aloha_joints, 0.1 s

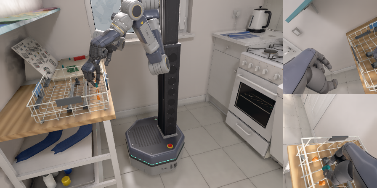R joints -45 40 -23 68 1 -71 23, 391 266 942, 0 0 -100, 71 70 0, 1, tips 16 34 124, 16 57 125, 6 44 68, -10 41 61, -21 40 55. L joints 91 28 -36 128 45 -102 -7, 344 421 1097, 17 0 -98, -95 -26 -17, 17, tips 15 -24 124, 15 -69 125, 6 -43 75, -10 -41 66, -21 -40 59. Torso joints 672. Base. Camera 339 1112 1328, -19 -85 -50, -97 25 -6
[1.590, 0.485, -0.621, 2.237, 0.792, -1.785, -0.127, 0.18, 0.015, -0.024, 0.124, 0.015, -0.069, 0.125, 0.006, -0.043, 0.075, -0.010, -0.041, 0.066, -0.021, -0.040, 0.059, -0.781, 0.701, -0.405, 1.191, 0.021, -1.242, 0.400, 0.01, 0.016, 0.034, 0.124, 0.016, 0.057, 0.125, 0.006, 0.044, 0.068, -0.010, 0.041, 0.061, -0.021, 0.040, 0.055, 0.672, 0.000, 0.000, 0.000]

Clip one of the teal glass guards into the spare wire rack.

[1.590, 0.485, -0.621, 2.237, 0.792, -1.785, -0.127, 0.18, 0.015, -0.024, 0.124, 0.015, -0.069, 0.125, 0.006, -0.044, 0.075, -0.010, -0.041, 0.066, -0.021, -0.039, 0.059, -0.781, 0.694, -0.406, 1.181, 0.018, -1.225, 0.401, 0.01, 0.016, 0.039, 0.123, 0.017, 0.052, 0.124, 0.006, 0.044, 0.068, -0.010, 0.041, 0.061, -0.021, 0.040, 0.055, 0.672, 0.000, 0.000, 0.000]
